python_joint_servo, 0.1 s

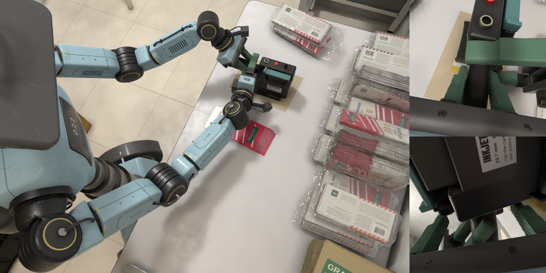R joints 40 -13 -24 48 -112 27 25, 633 136 75, 61 76 -22, -15 -16 -97, 95. L joints 38 8 -10 76 37 -76 146, 626 148 73, 49 -46 -74, -70 -72 -1, 32. Torso joints 230. Camera 363 -384 999, 3 36 -93, 93 -35 -10
right.servo_j([0.694, -0.231, -0.425, 0.834, -1.947, 0.469, 0.443])
right.gripper.move(0.095)
left.servo_j([0.658, 0.141, -0.179, 1.320, 0.646, -1.328, 2.541])
left.gripper.move(0.032)
torso.move(0.230)

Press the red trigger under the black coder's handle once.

right.servo_j([0.741, -0.263, -0.408, 0.737, -1.886, 0.451, 0.361])
left.servo_j([0.657, 0.140, -0.177, 1.320, 0.649, -1.323, 2.539])
left.gripper.move(0.000)
